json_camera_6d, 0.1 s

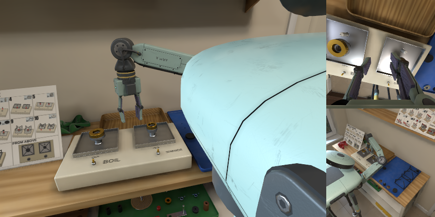R -124 28 680, 3 92 39, 89 -21 41, 51. Base. Camera 443, -4 -92 -39
{"arm": {"position": [-0.124, 0.028, 0.680], "rotation": [-0.460, -0.334, 0.823, 0.887, -0.206, 0.413], "gripper": 0.051}, "base": [0.000, 0.000, 0.000]}

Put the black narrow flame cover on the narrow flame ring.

{"arm": {"position": [-0.073, 0.021, 0.694], "rotation": [-0.557, -0.301, 0.774, 0.830, -0.245, 0.502], "gripper": 0.051}, "base": [0.000, 0.000, 0.000]}
